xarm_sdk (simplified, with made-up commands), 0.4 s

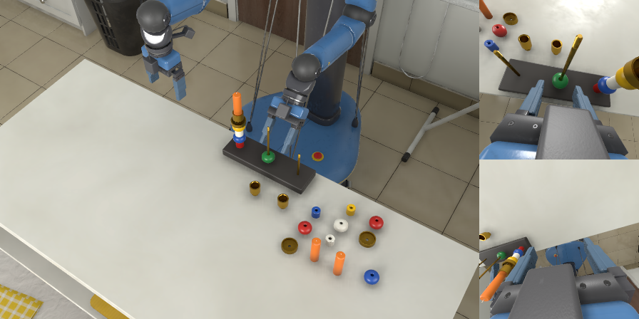R 638 2 206, 0 0 -100, 0 -100 0, 94. L 518 275 63, 70 10 -71, 13 -99 -1, 58. Camera 1276 889 1217, -44 -44 -78, -67 74 -4
right.set_servo_cartesian([638.1, 1.9, 206.1, 180.0, 0.0, 0.0])
right.set_gripper_position(850)
left.set_servo_cartesian([518.4, 275.1, 62.7, -179.6, -44.9, 7.2])
left.set_gripper_position(527)

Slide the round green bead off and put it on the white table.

right.set_servo_cartesian([638.2, 2.1, 206.0, 180.0, 0.0, 0.0])
left.set_servo_cartesian([548.2, 278.9, 47.9, -179.7, -44.9, 7.2])
